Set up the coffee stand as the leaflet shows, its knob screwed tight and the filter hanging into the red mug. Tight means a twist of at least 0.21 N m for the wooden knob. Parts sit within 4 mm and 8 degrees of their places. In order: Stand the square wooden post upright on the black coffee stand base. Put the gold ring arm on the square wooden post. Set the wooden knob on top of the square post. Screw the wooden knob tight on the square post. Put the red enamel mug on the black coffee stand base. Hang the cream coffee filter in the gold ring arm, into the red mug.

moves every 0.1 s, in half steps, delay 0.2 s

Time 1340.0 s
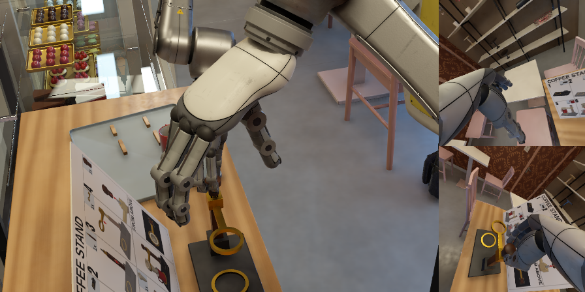C536 R483680471500600500473500404023t515531634i525570635m507570635r489544568e485583568 L491603375500600500583500556104t509510633i525388635m507387635r489387631e575600347

Rt501515496r500501497
Rt500508498i500497499m500495498r500500499
Rt500501500i500501500m501500500r500500502
Rt500499500m501501500
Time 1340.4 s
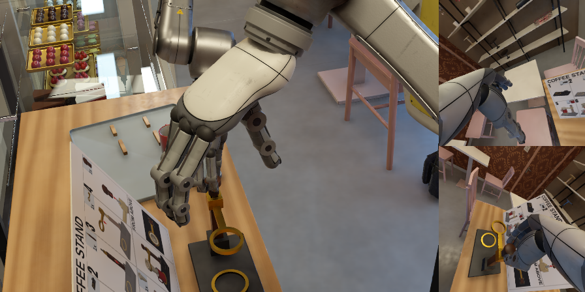C536 R483680471500600500473500404022t515531634i525569635m506569635r489544564e485583568 L491603375500600500583500556104t509510633i525388635m507387635r489387631e575600347

Ri500501500m500501500
Rt500499500i500501500m500501500
Ri500502500m500502500
Rt500497500i500504500m500505500
Rt499497500i500502500m500504500
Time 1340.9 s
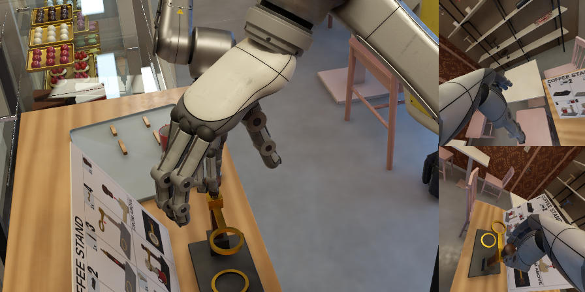C536 R483680471500600500473500404027t515528634i525572635m507571635r489544566e485583568 L491603374500600500583500556104t509510633i525388635m507387635r489387631e575600347

Rm500502500
Ri500501501m500502500r500499502
Ri500502501r500499504
hold
Rt500499500i500501500r500500503
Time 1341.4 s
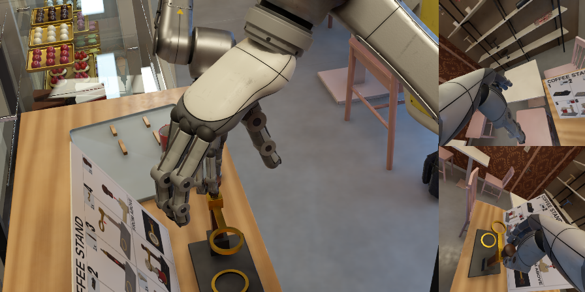C536 R483680471500600500473500404034t514526634i525575635m507576635r489543567e485583568 L491603374500600500583500556104t509510633i525388635m507387635r489387631e575600347

Ri500501500
Rt501504500i500496500m500496500
Rt501505500i500495500m500495500
Rt501505500i500495500m500495500
Rt501504500i500496500m500495500
